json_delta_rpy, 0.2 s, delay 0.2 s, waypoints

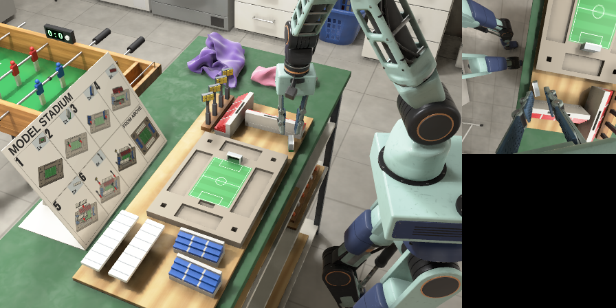R 294 -231 89, 2 0 -100, 99 10 2, 28. Base. Camera 379 912 1016, 5 -74 -67, -100 -7 0

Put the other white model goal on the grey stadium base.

{"arm": {"position": {"x": -7.3, "y": -3.8, "z": -15.8}, "rotation": {"roll": 0.0, "pitch": 0.5, "yaw": -3.5}}, "base": {"forward": -0.4, "left": -0.3, "turn_left": 0.0}}
